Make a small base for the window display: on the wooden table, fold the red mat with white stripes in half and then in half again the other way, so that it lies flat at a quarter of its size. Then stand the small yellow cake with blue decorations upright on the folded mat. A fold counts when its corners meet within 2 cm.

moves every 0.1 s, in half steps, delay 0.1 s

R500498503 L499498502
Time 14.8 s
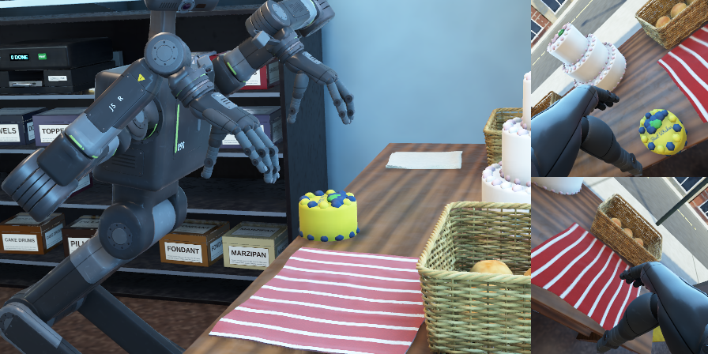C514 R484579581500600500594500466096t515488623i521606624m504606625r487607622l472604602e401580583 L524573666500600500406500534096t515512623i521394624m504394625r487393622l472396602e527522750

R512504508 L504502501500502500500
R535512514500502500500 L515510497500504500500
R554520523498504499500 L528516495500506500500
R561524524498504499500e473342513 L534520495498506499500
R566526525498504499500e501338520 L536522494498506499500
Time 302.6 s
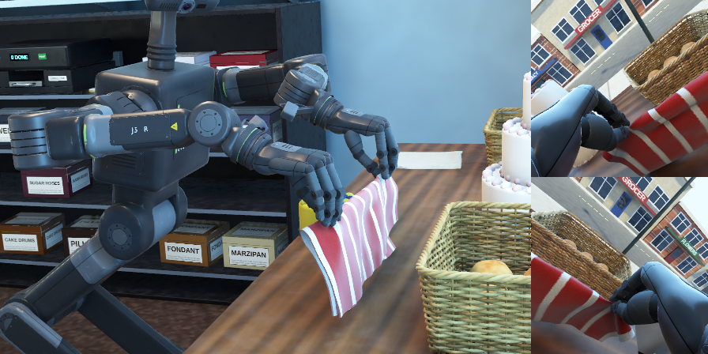C514 R518590546537591483585459465000t515542624i522552626m503549626r487547622l473549609e404560582 L549591615534593483417538541000t515462624i522449626m505449626r487453622l472451609e522557713

hold
hold
hold
hold
hold
hold
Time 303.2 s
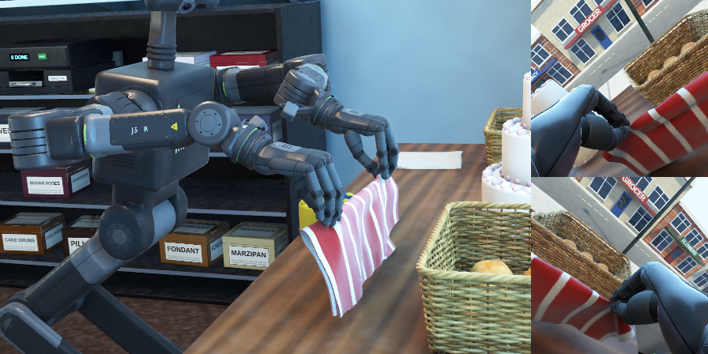C514 R518590546537591483585459465000t515542624i522552626m503549626r487547622l473549609e404560582 L549591615534593483417538541000t515462624i522449626m505449626r487453622l472451609e522557713

hold
hold
hold
hold
hold
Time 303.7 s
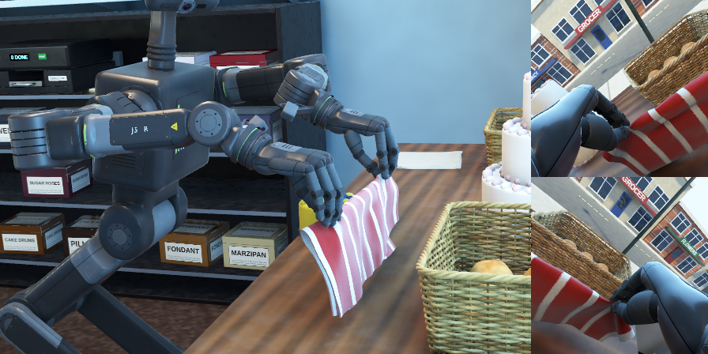C514 R518590546537591483585459465000t515542624i522552626m503549626r487547622l473549609e404560582 L549591615534593483417538541000t515462624i522449626m505449626r487453622l472451609e522557713

hold
hold
hold
hold
hold
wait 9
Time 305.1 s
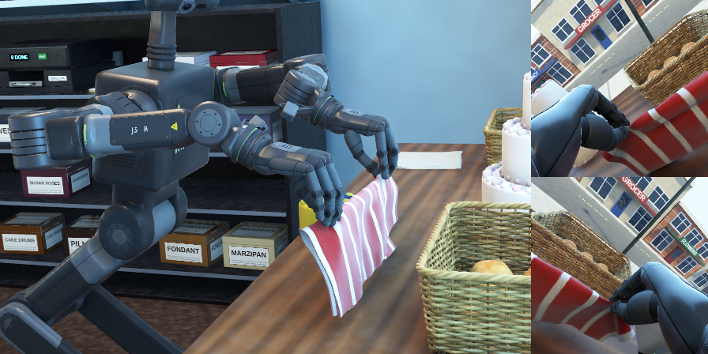C514 R518590546537591483585459465000t515542624i522552626m504549626r488547622l473549609e404560582 L549591615534593483417538541000t515462624i522449626m505449626r487453622l472451609e522557713

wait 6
R496500505 L492504506
R492504506 L488510508
R489506506 L485516508
R488506508500500497500 L485516508
R488506508 L489520506
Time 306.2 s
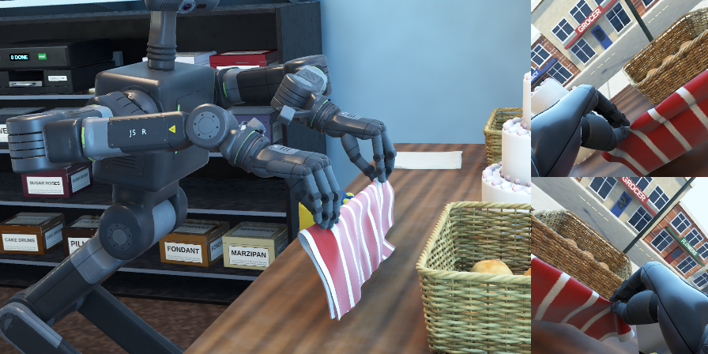C514 R517591547537591483585459465000t515542624i522552626m503549626r487547622l473549609e403561582 L547593615534593483417538541000t515462624i522449626m505449626r487453622l472451609e522557713

R491506508500500497500 L496520505
R491506508498500496500 L500522503500500497500
R491508508 L502520501
L502512501
L500502503
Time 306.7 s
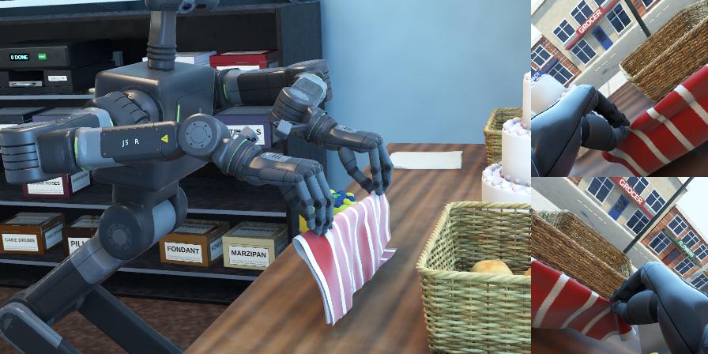C514 R515594548540590482583456466000t515542624i522552626m503549626r487547622l473549609e400566583 L546599616535592483417539541000t515462624i522449626m505449626r487453622l472451609e523560713

hold
hold
hold
hold
hold
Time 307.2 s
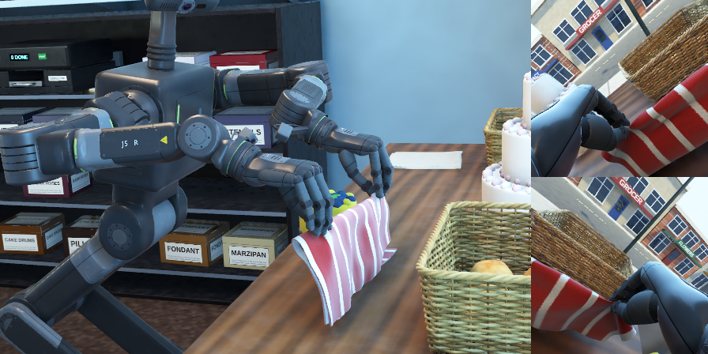C514 R515594548540590482583456466000t515542624i522552626m503549626r487547622l473549609e399566583 L546600616535592483417539541000t515462624i522449626m505449626r487453622l472451609e523561713

L497496503498500499500
hold
L500496503
hold
hold
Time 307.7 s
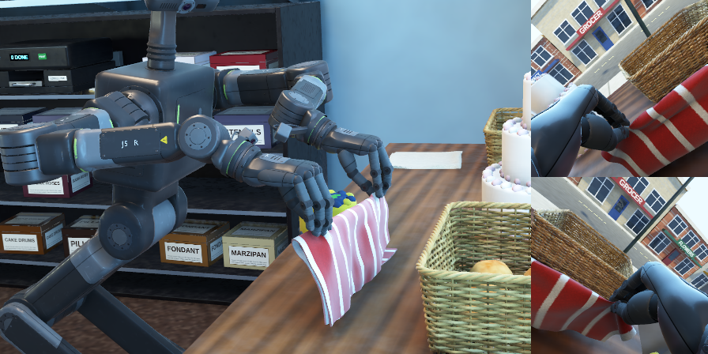C514 R515594548540590482583457466000t515542624i522552626m503549626r487547622l473549609e400566583 L546600616535592483417539541000t515462624i522449626m505449626r487453622l472451609e523561713

hold
hold
hold
hold
hold
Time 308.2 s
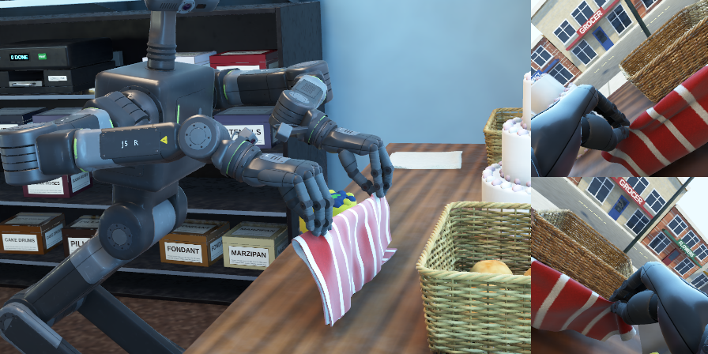C514 R515594548540590482583457466000t515542624i522552626m503549626r487547622l473549609e400566583 L546600616535592483417539541000t515462624i522449626m505449626r487453622l472451609e523561713

hold
hold
hold
hold
hold
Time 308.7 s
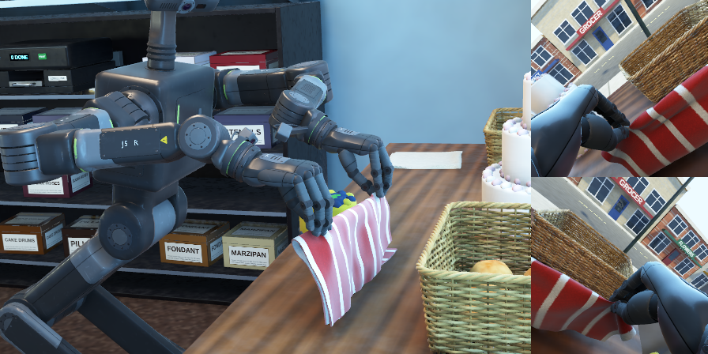C514 R515594548540590482583457466000t515542624i522552626m503549626r487547622l473549609e400566583 L546600616535592483417539541000t515462624i522449626m505449626r487453622l472451609e523561713

hold
hold
hold
hold
hold
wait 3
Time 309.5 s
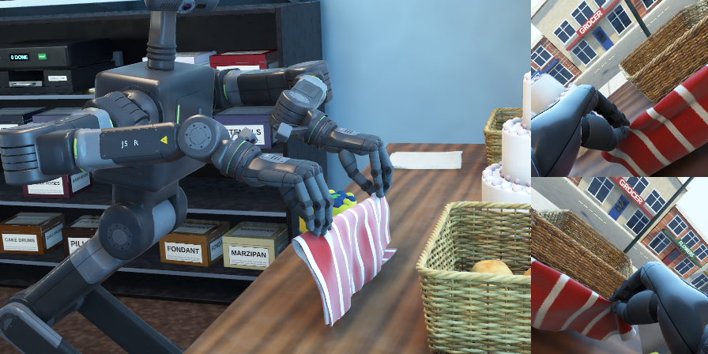C514 R515594548540590482583457466000t515542624i522552626m503549626r487547622l473549609e400566583 L546600616535592483417539541000t515462624i522449626m505449626r487453622l472451609e523561713

hold
hold
hold
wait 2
L504498501498502499500
L508498499
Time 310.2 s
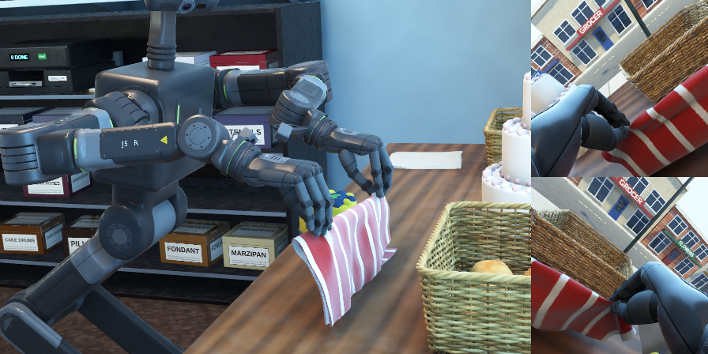C514 R515594548540590482583457466000t515542624i522552626m503549626r487547622l473549609e400566583 L546600616535592483418539541000t515462624i522449626m505449626r487453622l472451609e523561713

L513498498500504497500
L511498496498504496500
L511498496
L510498498498502499500
hold
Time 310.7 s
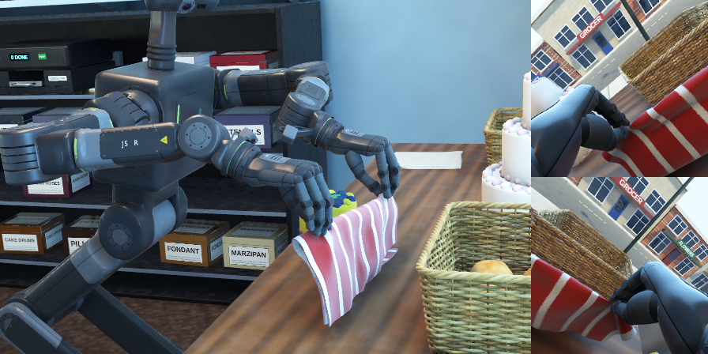C514 R515594548540590482583457466000t515542624i522552626m503549626r487547622l473549609e400566583 L550600614537591481419541542000t515462624i522449626m505449626r487453622l472451609e523561714

L502498501498502499500
hold
hold
L499496504
hold
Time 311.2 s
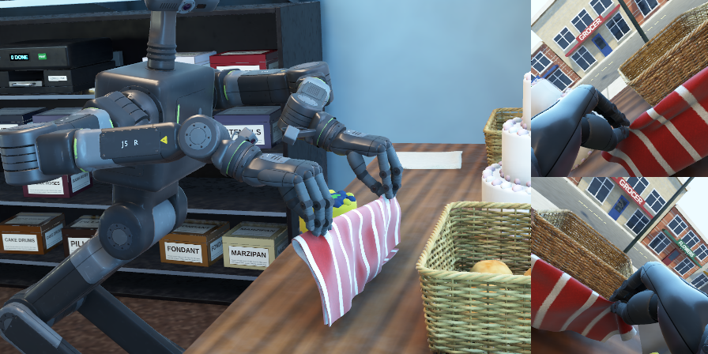C514 R515594548540590482583457466000t515542624i522552626m503549626r487547622l473549609e400566583 L550600614537591480420542543000t515462624i522449626m505449626r487453622l472451609e523561714

hold
hold
hold
hold
hold
hold
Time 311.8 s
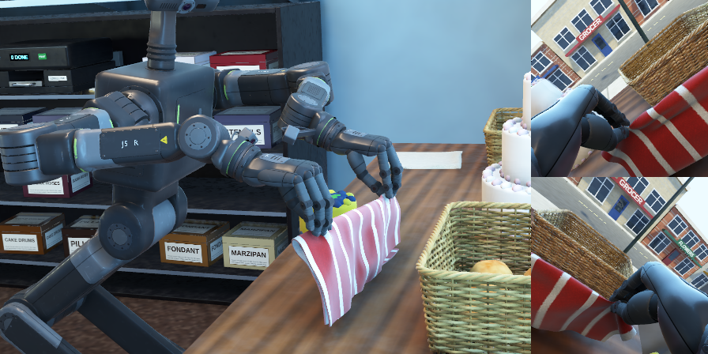C514 R515594548540590482583457466000t515542624i522552626m503549626r487547622l473549609e399566583 L550600614537591480420542543000t515461624i522449626m505449626r487453622l472451609e523561714

hold
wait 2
R497498503498502499500 L502502501500500497500
R496500505 L504506498500502497500
R495504506498502499500 L504508498
R495504506498504499500 L502508501498502499500
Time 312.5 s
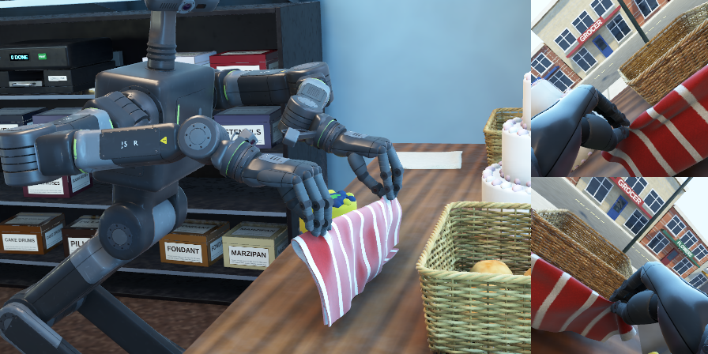C514 R515594548540590481583456465000t515542624i522552626m503549626r487547622l473549609e399566583 L551601613538590480421543543000t515461624i522449626m505449626r487453622l472451609e523562714

R496502505498504499500 L499510504
R496500505 L499510504
hold
L497500503
hold
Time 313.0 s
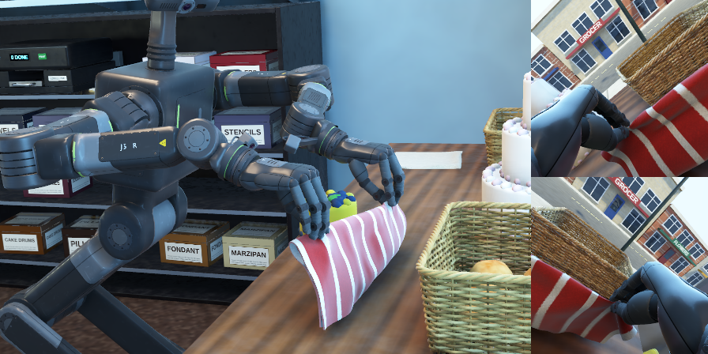C514 R514595549540589480581455464000t515542624i522552626m503549626r488547622l473549609e398568583 L551604613538590479421544544000t515461624i522449626m505449626r487453622l472451609e523563714

hold
hold
hold
R486504507497500495500 L489498506498500499500
R474512512495498490500 L480498511
R467518517494498489500 L474500512498500496500
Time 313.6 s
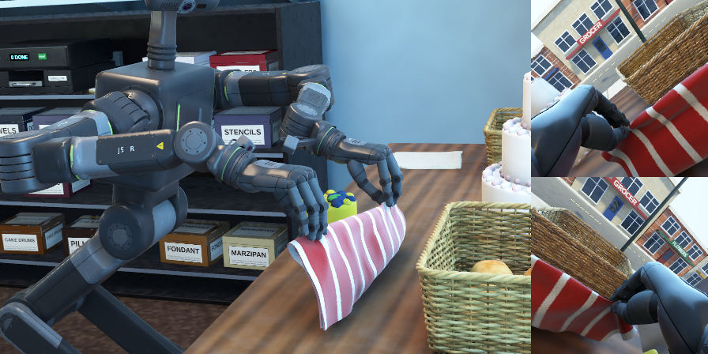C514 R512596549542588479580453464000t515542624i522552626m504549626r487547622l473549609e397569584 L550604614538590478422544544000t515461624i522449626m505449626r487453622l472451609e523563714

R467518517492498488500 L474500512
R466524515492500488500e461550524 L473504513500500497500
R466526515492500488500e460548529 L473508513498500496500e500512500
R466528518491498489500 L473512513498498496500e500528497
R465530520491496489500 L471516512497498497500e498536496
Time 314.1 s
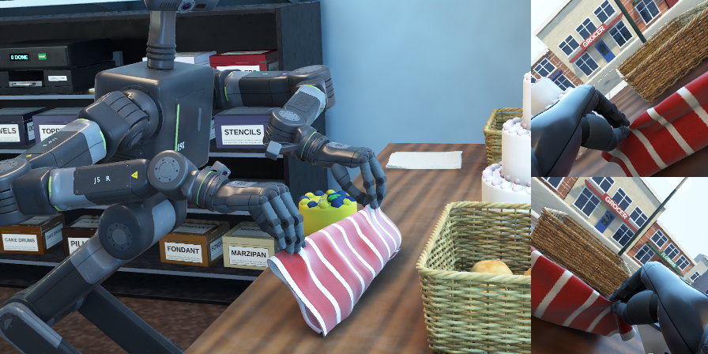C514 R504602552552581473575442469000t515542624i522552626m503549626r487547622l473549609e386583590 L543606616542588477423547543000t515461624i522449626m505449626r487453622l472451609e524564715

R464532517491496489500 L472518511497498495500e495530493
R464532517489496488500 L474518512495498493500
R464534517489498488500 L474522512495498493500
R467534517489498488500 L475522510497500492500e494528495
R470532514491498489500 L478522510497500492500
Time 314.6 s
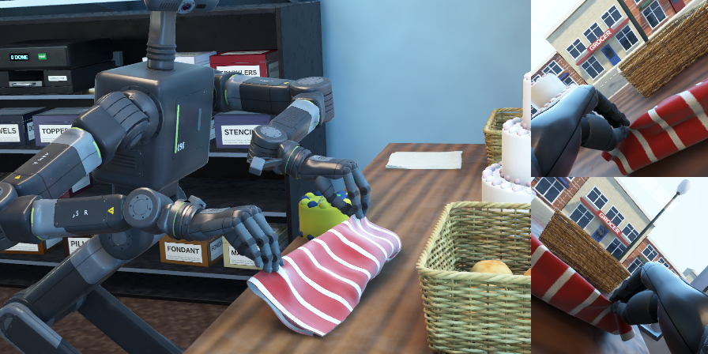C514 R495611556561572467569432477000t515542624i522552626m504549626r487547622l473549609e376597600 L536611619546585475425553540000t515461624i522449626m505449626r487453622l472451609e524571715

R470532514489496491500 L478522510497498492500
R473526513489496491500 L481520510495498493500e487498484
R477524512492496493500 L483520507497498495500e487490484
R488512508495498496500 L492510506498498496500e491492489
R496504505
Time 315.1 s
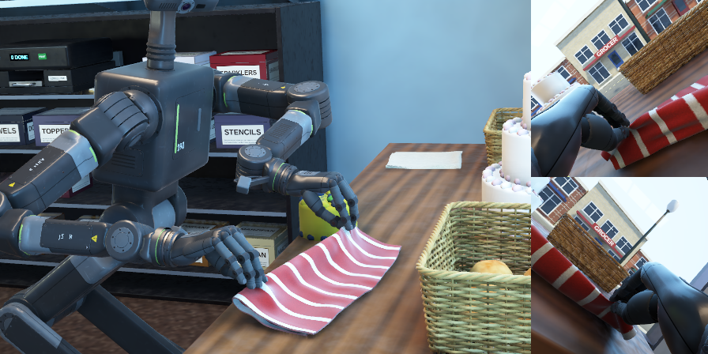C514 R488619559567565464564425485000t515541624i522552626m504549626r488547622l473549609e369602609 L531617620552581473428558537000t515461624i522449626m505449626r487453622l472451609e522573713

hold
hold
hold
L499498502
R500496500
L499500502
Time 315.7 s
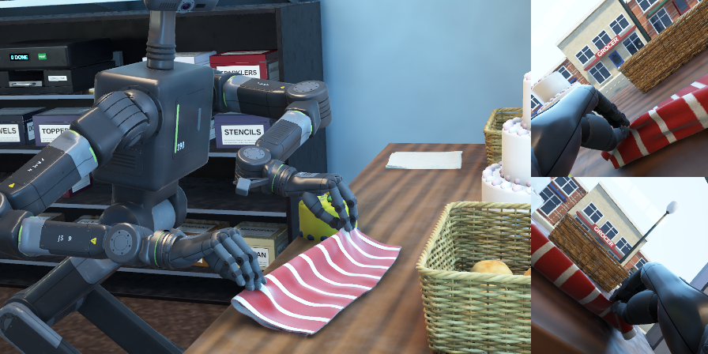C514 R488619559567564463564425485000t515542624i522552626m503549626r487547622l473549609e369603610 L531617620552581473428559537000t515461624i522449626m505449626r487453622l472451609e522573713

hold
hold
hold
L500496503t506462479i497522489m499508495r499495502l498496501
L500494503t501493499i499493502m498483503r498475505l495478503
Lt500536503i500464503m499458503r497452503l497455497
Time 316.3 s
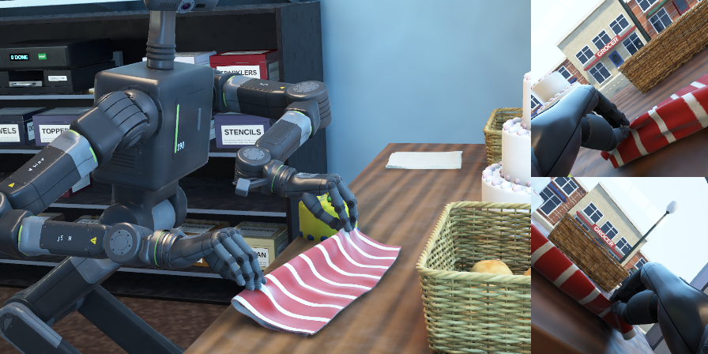C514 R488619559567565463564425485000t515542624i522552626m503549626r487547622l473549609e369602610 L531617620552581473428559537000t514461624i521448626m504448626r486450623l471448610e522573712

L502494501t501551499i500452499m501449499r499454499l501456493
L500494500t501549497i499460497m501463496r502472497l504471491
L499494502t500523495i499477495r503486496l504487494
Lt500507498i500489497r502492497
R500498503 L500494503r501495498
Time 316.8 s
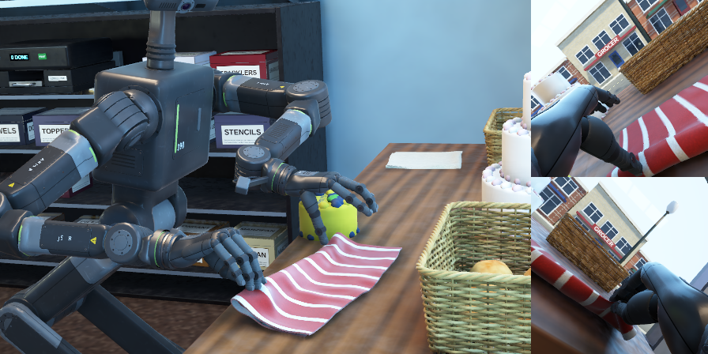C514 R488619559567565463564425485000t515542624i522552626m503549626r487547622l473549609e369602610 L531616620552581473428559537096t515511623i521398625m504394626r486398624l471399604e522573712

L500494503
L497494503
L485494505502500504500e498510499
L472492511503500508500e498518499
L464490514505500510500e497512497
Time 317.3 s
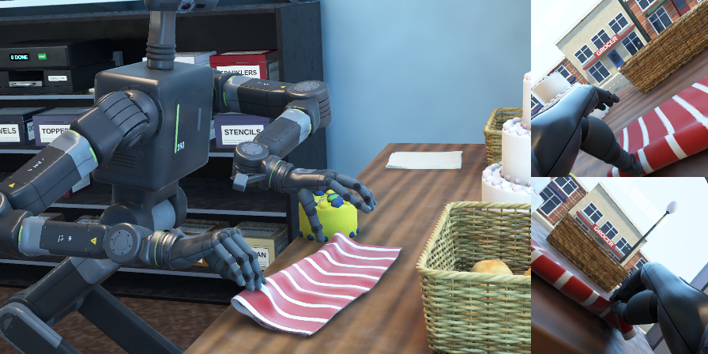C514 R488619559567565463564425485000t515542624i522552626m503549626r487547622l473549609e369602610 L529615621550582474427557538096t515513623i521395624m504393625r487393622l472396602e522573713

L463484516506502511500
L463472516508504515500
L466460518510506519500e506468505
L470446519514510523500e511456509
L479436521517514526500e514444517
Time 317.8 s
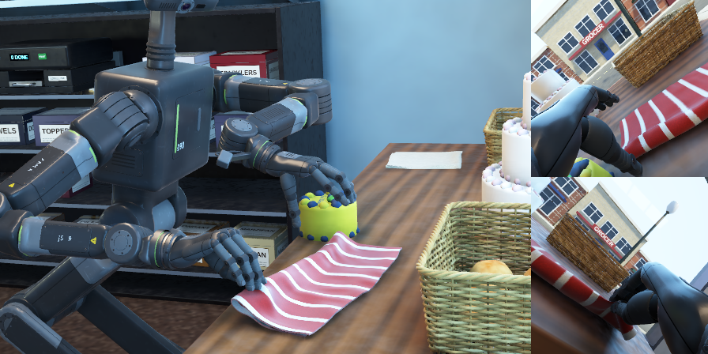C514 R488619559567564463564425485000t515542624i522552626m504549626r487547622l473549609e369602610 L519609625538590479422543544096t515513623i521395624m504393625r487393622l472396602e523571714

L488442529517518526500e521440531
L497450537516522522500e527442545
L505470546514526517500e536462560
L514484554514530515500e536474565
L518496558512532513500e538488575
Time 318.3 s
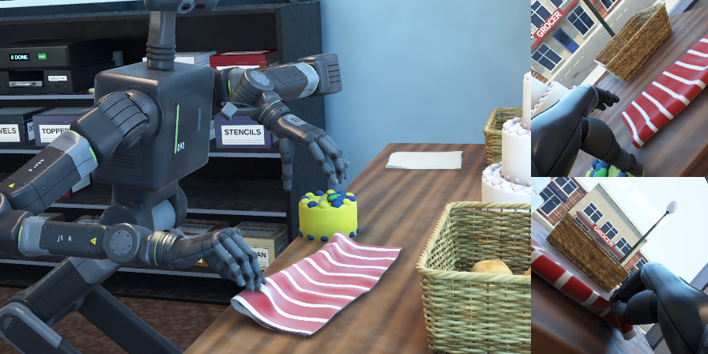C514 R488619559567564463564425485000t515542624i522552626m504549626r487547622l473549609e369603610 L517598634516598488426520564096t515513623i521395624m504393625r487393622l472396602e530557724

L520502560511534512500
L522504561509534511500
L523506559511532509500
L523514562511532509500
L523522562511532509500
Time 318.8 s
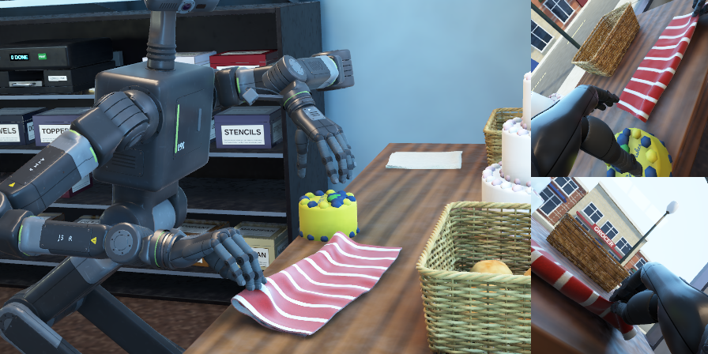C514 R488619559567565463564425485000t515542624i522552626m504549626r487547622l473549609e369602610 L522599650504600495448507585096t515513623i521395624m504393625r487393622l472396602e539557745

L520526554509524505500
L516524540507518504500
L507514522
hold
hold
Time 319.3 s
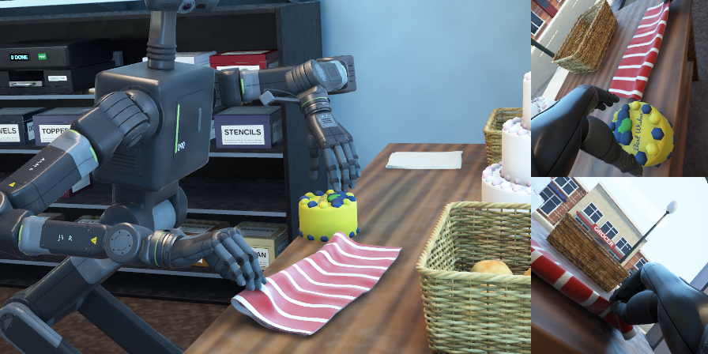C514 R488619559567565463564425485000t515542624i522552626m504549626r488547622l473549609e369602609 L526604660500600500463500593096t515513623i521395624m504393625r487393622l472396602e542562758

L500498503
R500496500
R497498495
R492500488
R489502485
